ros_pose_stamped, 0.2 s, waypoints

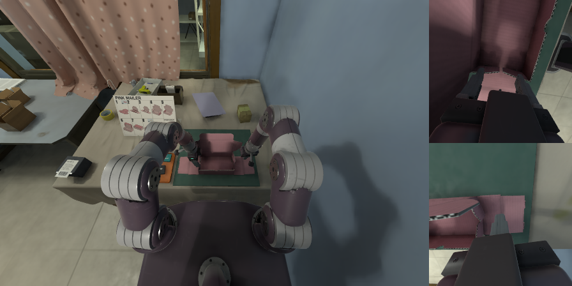R 468 -192 833, 17 5 -98, 11 -99 -3, 0. L 453 102 824, 1 -21 -98, -100 2 -2, 71. Base. Head 0 54. Camera 14 0 1620, 58 0 -81, 0 -100 0
right_pose: {position: {x: 0.4677, y: -0.1916, z: 0.8333}, orientation: {x: -0.994, y: -0.056, z: -0.088, w: 0.020}}
right_gripper: {position: 0.0000}
left_pose: {position: {x: 0.4528, y: 0.1017, z: 0.8238}, orientation: {x: 0.696, y: -0.710, z: 0.079, w: 0.068}}
left_gripper: {position: 0.0706}
base: {forward: 0.0000, left: 0.0000, turn_left: 0.000}
head: {pan: 0.001, tilt: 0.950}

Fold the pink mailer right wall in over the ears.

right_pose: {position: {x: 0.4552, y: -0.2222, z: 0.8233}, orientation: {x: -0.999, y: -0.014, z: -0.030, w: -0.007}}
left_pose: {position: {x: 0.4509, y: 0.1014, z: 0.8178}, orientation: {x: 0.696, y: -0.711, z: 0.078, w: 0.067}}
base: {forward: -0.0001, left: -0.0001, turn_left: 0.000}
head: {pan: 0.000, tilt: 0.948}
